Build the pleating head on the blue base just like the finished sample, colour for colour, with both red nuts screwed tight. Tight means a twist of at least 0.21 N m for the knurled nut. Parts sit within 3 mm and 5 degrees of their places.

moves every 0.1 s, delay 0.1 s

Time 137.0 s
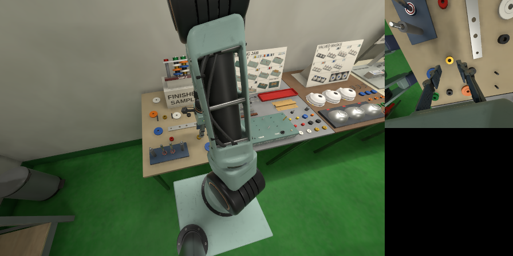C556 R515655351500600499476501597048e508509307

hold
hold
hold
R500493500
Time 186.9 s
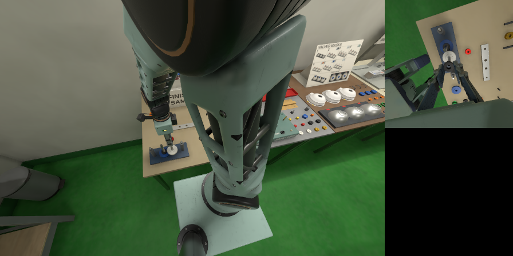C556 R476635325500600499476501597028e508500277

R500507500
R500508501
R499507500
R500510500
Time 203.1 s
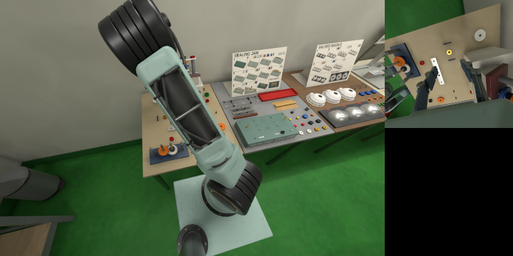C556 R456618390500600500476500597070e484523310

hold
hold
R500507500500500500478
R500515500
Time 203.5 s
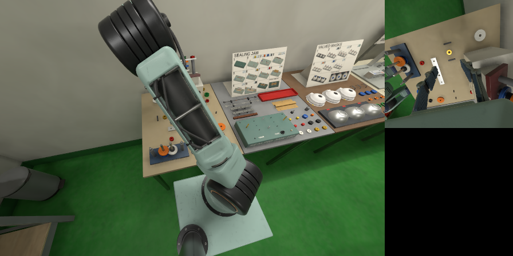C556 R456618390500600500476500597070e484523311

R499524500e492508503
R499531500e490511504
R499540499
R499544499
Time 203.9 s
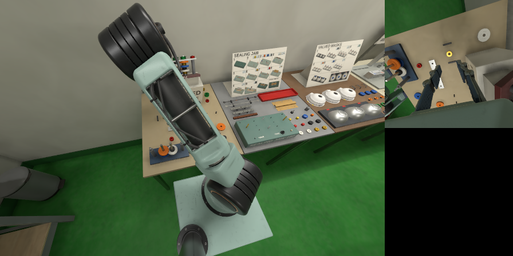C556 R456630390500600499476501597048e481527312

R499542500
R499540499
R499533500
R499525500
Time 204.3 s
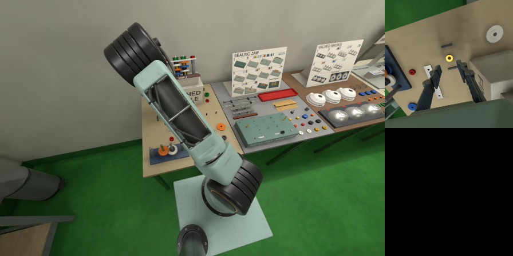C556 R456647390500600499476501597048e477534317

R500517500
R500511500
R500506499
hold
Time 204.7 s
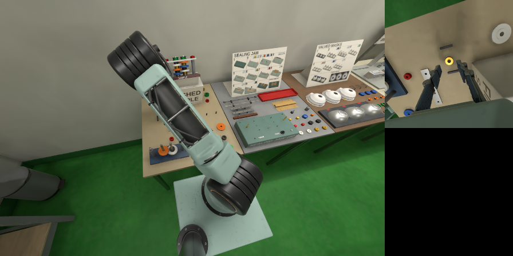C556 R455656390500600499476501597048e475538319

R500500500
hold
hold
R500506500
R500512500
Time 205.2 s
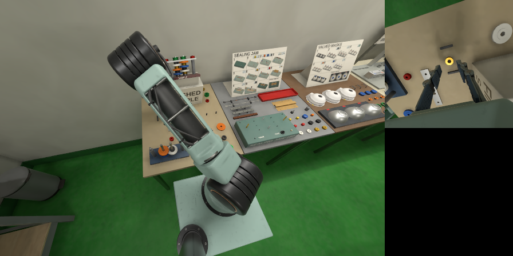C556 R455656390500600500476500597048e475538319

R500518500
R500520501
R500520501
R500516500
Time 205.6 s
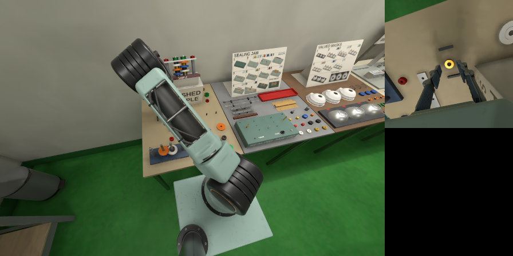C556 R455664390500600499476501597048e474542321

R500511499
R500507500
R500504500
R500501500
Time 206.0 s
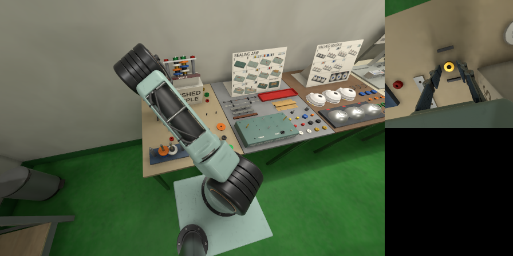C556 R455669390500600500476501597048e473545323

hold
hold
R500500500500500500470
hold
hold
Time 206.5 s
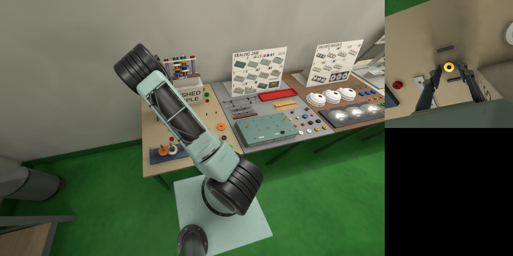C556 R455669390500600500476500597045e473545323

hold
hold
hold
R500496500
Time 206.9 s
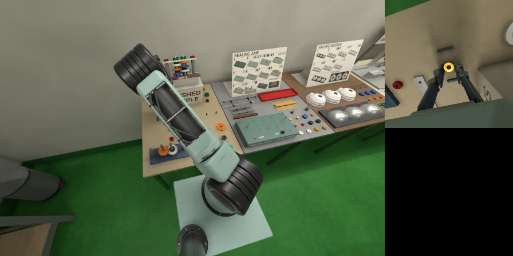C556 R455669390500600500476500597029e473545323

R500488499
R501479491
R503473478
R504471465
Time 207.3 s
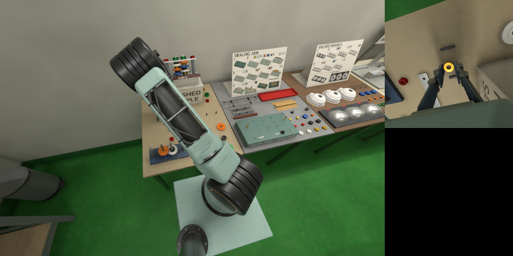C556 R456662387500600500476500597029e474541320

R505474455
R506477451
R506479450
R506479450
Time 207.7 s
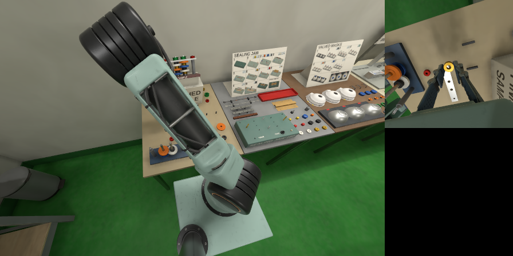C556 R458651368499600501476499597029e478525306

R507479450
R507479450
R506479451
R506481454
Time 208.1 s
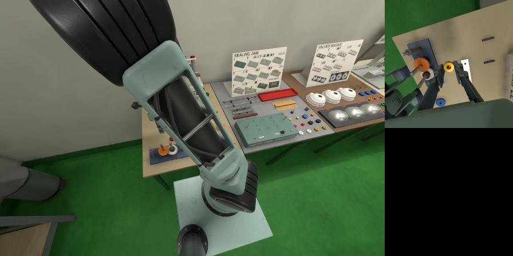C556 R461642346499600500476499597029e486512290

R506483459e522483471
R504487465e520487477
R503489468
R503494476
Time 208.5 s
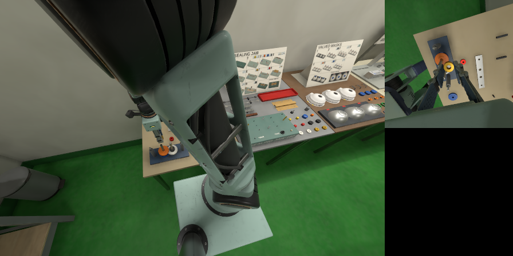C556 R464635328499600500476500597029e497504277

R502501485
R501504492
hold
hold
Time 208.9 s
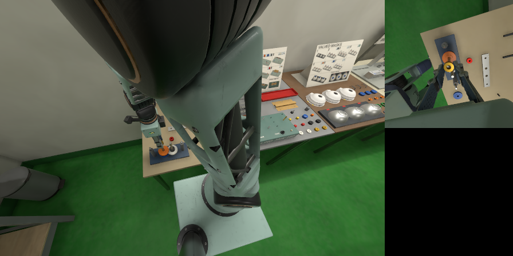C556 R465635322500600500476500597029e502502274

hold
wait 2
R500503501
R500506501
R500507500
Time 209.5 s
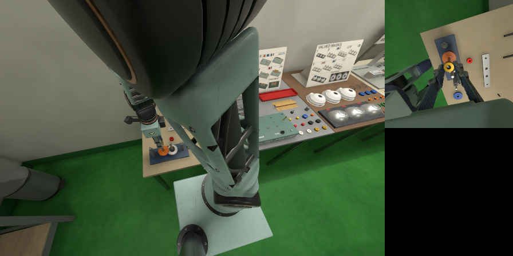C556 R464636323500600499476501597029e501502275

R500507500
R500509500
R500513500
R500519500
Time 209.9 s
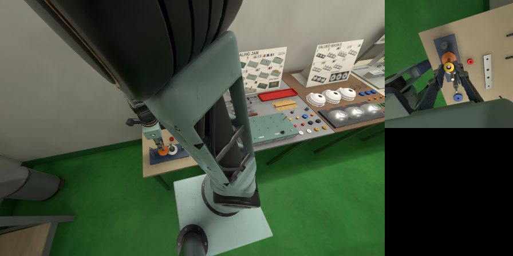C556 R464640323500600499476501597029e498503276

R500524500
R500525500
R500520500
R500514500
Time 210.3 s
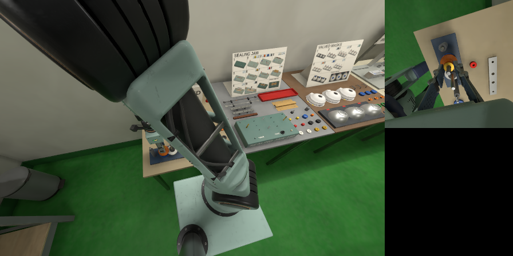C556 R464650323500600499476501597029e490507279

R500509500
R500505500
R500501500
hold
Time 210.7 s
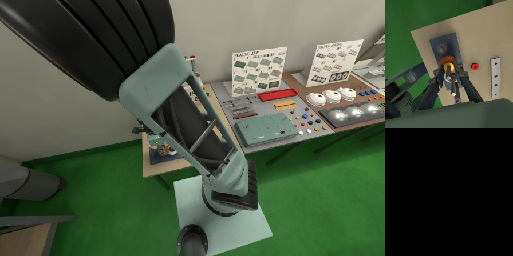C556 R464654323500600499476501597029e487509282

hold
R500500500500500500540
R500500500500500500540
R500500500500500500540
R500500500500500500534
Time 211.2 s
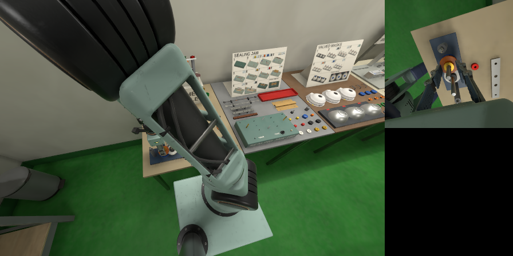C556 R464654323500600499476500597049e487509282

hold
hold
R500499500
R500491500
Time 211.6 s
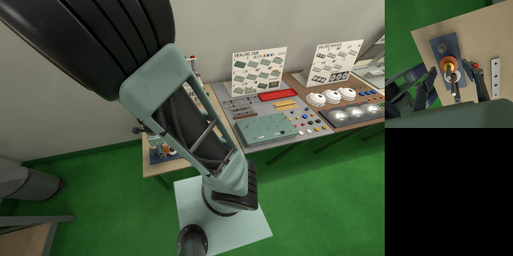C556 R464654323500600499476500597077e487509282

R501483500
R506475501
R512472502
R524479504
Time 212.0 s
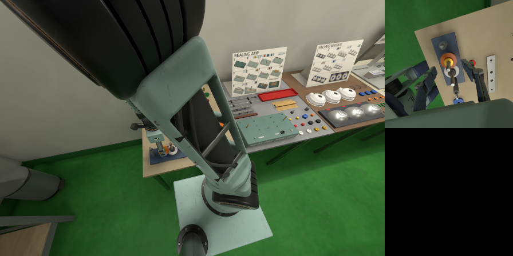C556 R466645323499600500476500597077e493506279

R536490506500500500500
R544501508499500501500
R549509509499500502500
R552512509499500502500
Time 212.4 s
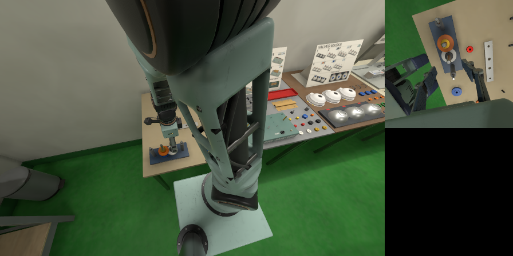C556 R483642326498600499476501597077e504501279

R552512509500500502500
R551512509500500502500
R551512509499500502500
R550512509499500501500
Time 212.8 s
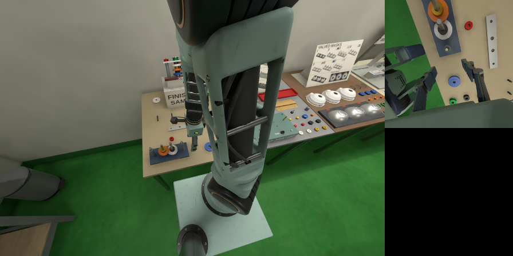C556 R506647331494600498476500597077e511501288

R547512509500500501500
R541512507
R532511506500500500500
R519511504
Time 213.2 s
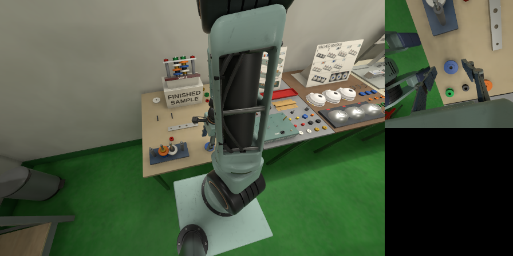C556 R526653334491600497476500597077e516503299

R510510502
R504506500
hold
hold
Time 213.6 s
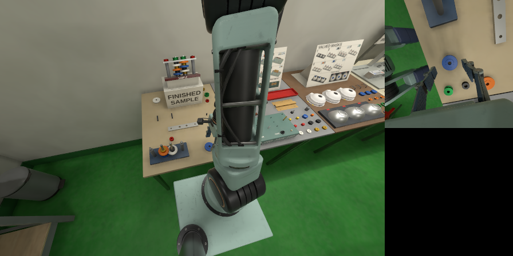C556 R530656335492600497476501597077e519506306

hold
R500506501
R501512501e499508514
R502517500e502511520
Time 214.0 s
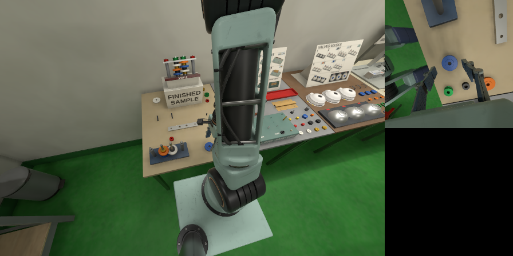C556 R530658335492600497476501597077e519506307

R502520500e508512523
R501519500e511511521
R500516500e511510517
R500511500e509507512
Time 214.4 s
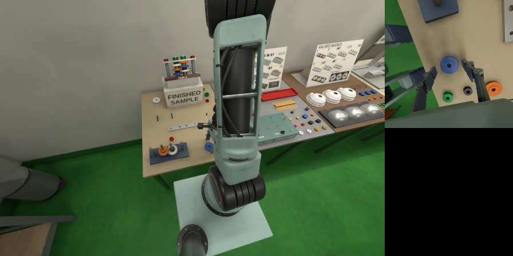C556 R530666335492600497476501597077e521511317

R500507500e507505508
R500503500e504502503
Re502500501
hold
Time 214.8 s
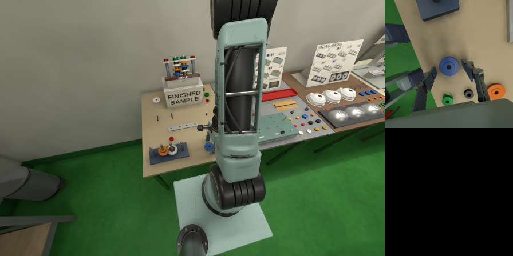C556 R531669335492600497476501597077e523514321

hold
R500500500500500500469
hold
hold
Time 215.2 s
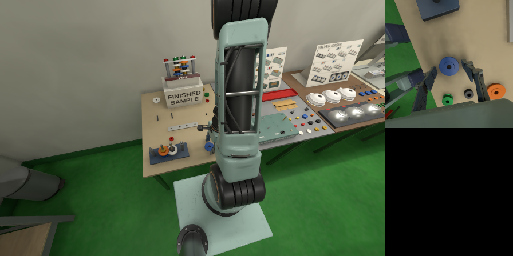C556 R531669335492600497476501597072e524514321

hold
hold
hold
R500499500
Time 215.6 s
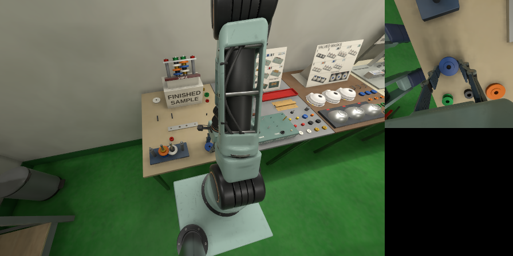C556 R531669335492600497476501597056e524514321

R499493500
R498485499
R493476499
R485469498
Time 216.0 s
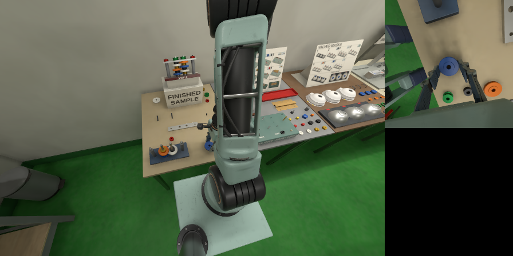C556 R530664335492600498476500597056e521511317

R477465496
R471465494
R468465494
R466466494
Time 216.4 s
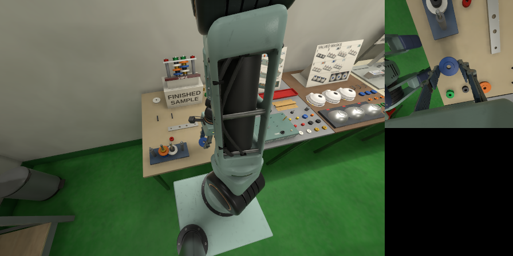C556 R521650334492600498476500597056e515502296

R463467494
R461471493
R457478493
R454485493
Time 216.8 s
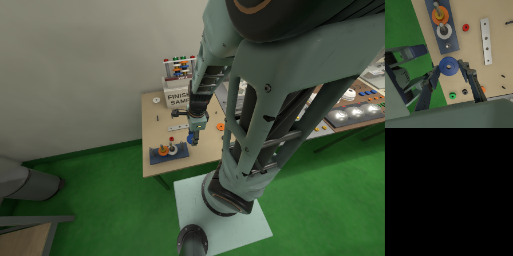C556 R502635330492600498476500597056e523497279

R454492492
R457498492
R463502494
R471504495500500500500
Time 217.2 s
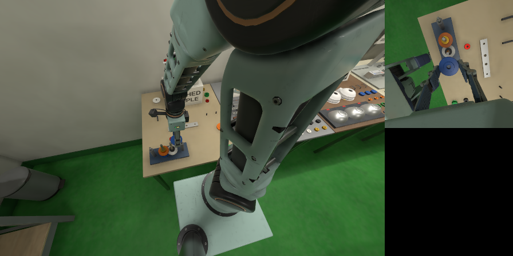C556 R485632327492600498476501597056e520497277

R483506497
R492507499
R498505500
hold
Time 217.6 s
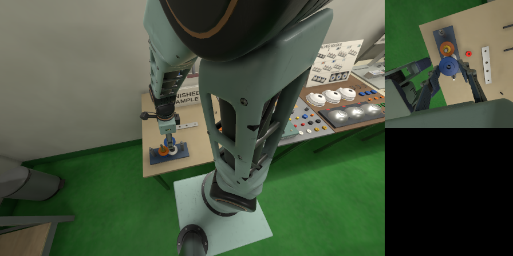C556 R476635325492600497476501597056e513499279

hold
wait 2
R500502501
R500505502
R500507501
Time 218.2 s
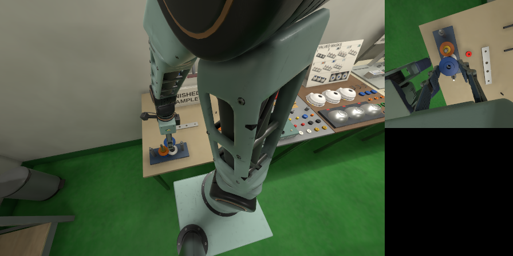C556 R476636325492600497476501597056e512499279

R500507500
R501509500
R500513500
R500520500
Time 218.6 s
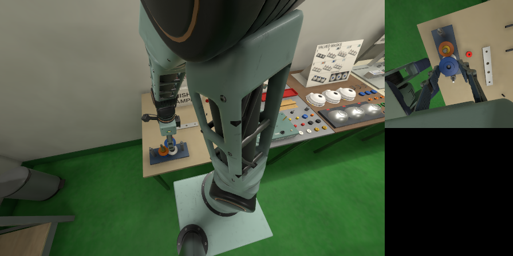C556 R476638326492600497476501597056e509500281

R500525500
R500524500
R500520500e484509512
R500514500e489507508
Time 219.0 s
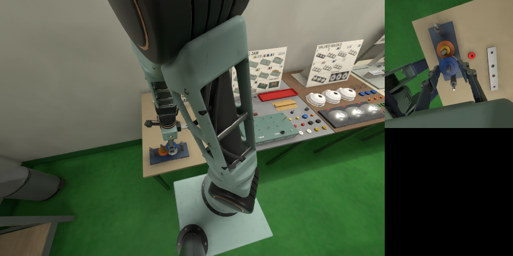C556 R476649326492600497476501597056e501504287

R500510499e494505507
R500505500500500501500e497502504
Re499500501
hold
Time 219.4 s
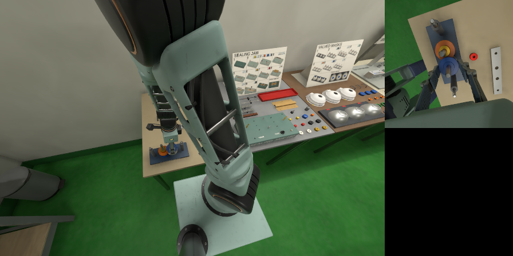C556 R476654326492600497476501597056e497506290

hold
R500500500500500500515
R500500500500500500514
hold
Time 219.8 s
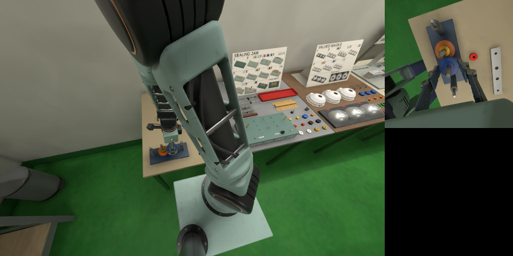C556 R476654326491600497476500597058e497506290

hold
R500499500
R500493500
R500485500
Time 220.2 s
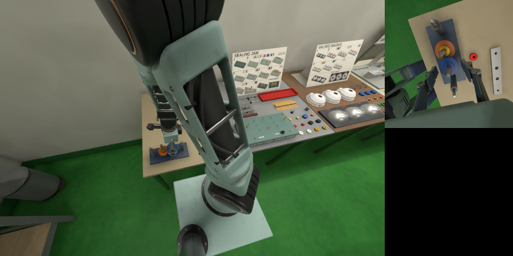C556 R476654326491600497476500597070e497506290

R500475500
R500468500
R500468500
R500473500
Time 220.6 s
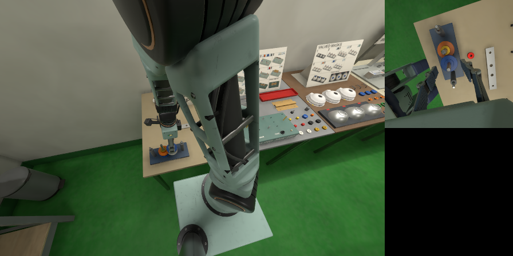C556 R476643326491600498476500597070e505501282

R500481500500500499500
R500488500
R500494500
R500498501
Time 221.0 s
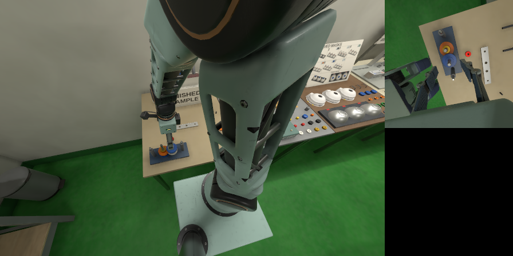C556 R476634325492600498476500597070e513499278

hold
hold
R505500506500500500472
R510499514
